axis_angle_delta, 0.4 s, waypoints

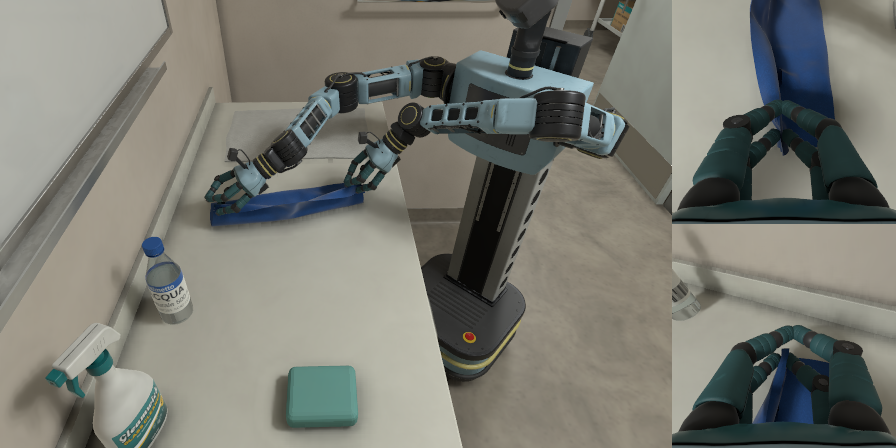R 769 -365 979, 80 -35 -49, -40 -92 0, 0, tips 19 4 128, 19 14 129, -19 5 132, -19 -11 132. L 473 -183 976, 51 -41 -76, -56 -83 7, 0, tips 19 3 132, 19 -6 133, -19 -11 132, -19 4 132. Camera 1187 422 1657, -55 -51 -66, -69 73 1

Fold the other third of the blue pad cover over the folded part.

right position: -2.3 -4.5 -3.3; rotation: 0.85 0.12 -0.51 0.1; thumb: 0.0 1.7 -1.1; index: 0.0 -2.9 -1.6; middle: 0.0 -3.5 -2.6; ring: 0.0 3.6 -2.4
left position: -2.6 -3.9 -3.0; rotation: -0.86 -0.19 -0.47 6.0; thumb: 0.0 -2.4 -1.6; index: 0.0 3.9 -2.8; middle: 0.0 3.6 -2.4; ring: 0.0 -3.5 -2.6
